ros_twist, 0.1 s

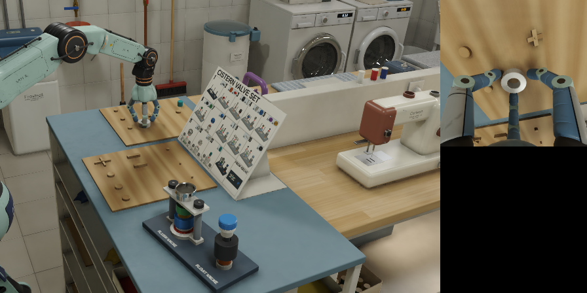R 580 325 29, 0 0 -100, 73 -68 0, 51, tips 0 -33 147, 29 17 146, -29 17 146. Base. Camera 102 -1386 902, 37 79 -48, 92 -39 6

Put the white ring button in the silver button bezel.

twist: {linear: {x: 0.000, y: 0.000, z: 0.000}, angular: {x: 0.00, y: 0.00, z: 0.00}}
gripper: {position: 0.044}
thumb: {thumb_x: 0.000, thumb_y: 0.018, thumb_z: 0.001}
index: {index_x: -0.009, index_y: -0.006, index_z: 0.000}
middle: {middle_x: 0.015, middle_y: -0.008, middle_z: 0.000}
cmd_vel: {linear: {x: 0.000, y: 0.000}, angular: {z: 0.00}}
